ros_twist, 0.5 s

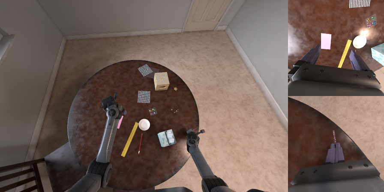R 275 -469 18, 27 -46 -85, -86 -51 0, 4. L 467 165 252, 3 -8 -100, -40 -91 6, 94. Base. Camera 219 -6 1066, 40 -4 -91, -10 -100 0

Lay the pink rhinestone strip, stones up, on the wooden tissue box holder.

right_twist: {linear: {x: 0.001, y: -0.001, z: 0.131}, angular: {x: 0.00, y: 0.00, z: 0.00}}
right_gripper: {position: 0.000}
left_twist: {linear: {x: 0.000, y: 0.000, z: 0.000}, angular: {x: 0.00, y: 0.00, z: 0.00}}
left_gripper: {position: 0.094}
cmd_vel: {linear: {x: 0.000, y: 0.000}, angular: {z: 0.000}}
